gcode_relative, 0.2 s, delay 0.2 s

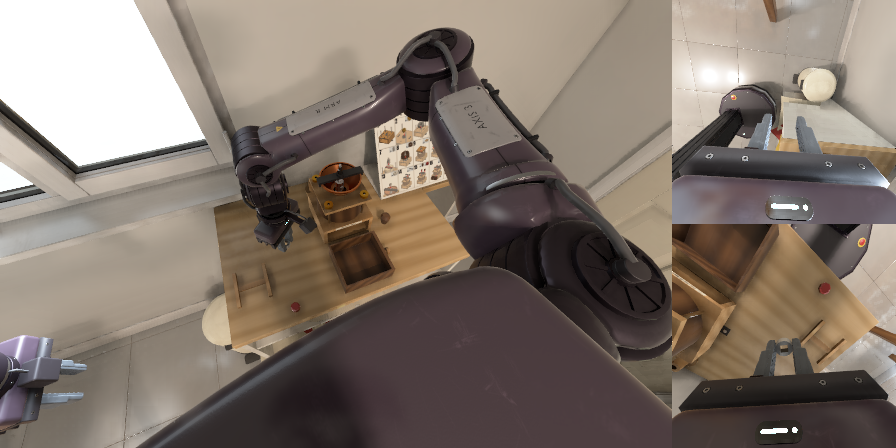R 446 -96 167, 0 0 -100, -54 84 0, 22. L 364 341 211, 1 0 -100, 98 -17 1, 35. Base. Head -33 56. Camera 116 -37 714, 47 -30 -83, -54 -84 0

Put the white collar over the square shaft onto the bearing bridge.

T1 G91 G1 X14.2 Y-33.7 Z21.1 A0.1 B0.0 C-7.6 S10.8
